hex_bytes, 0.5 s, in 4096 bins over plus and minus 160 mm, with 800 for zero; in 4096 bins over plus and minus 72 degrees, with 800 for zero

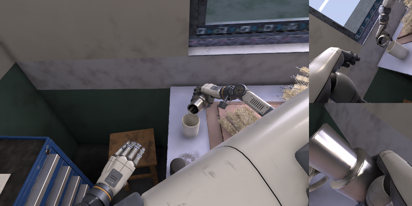R 148 745 654, -36 92 16, -64 -37 67, 54, tips -2 6 123, 22 73 124, 4 76 126, -12 84 122, -26 91 108. L -136 609 283, 6 76 65, -59 55 -59, 96, tips 15 12 123, 21 -106 124, 4 -106 125, -13 -107 122, -28 -104 102. Camera 830, -7 74 66, 100 10 0

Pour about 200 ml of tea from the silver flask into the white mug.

7E78257C27DF7887CB97A7FD80E7FE8008008008008008008008008008008008007F78057FE800800800000800800800800800800800800800800800800800800800
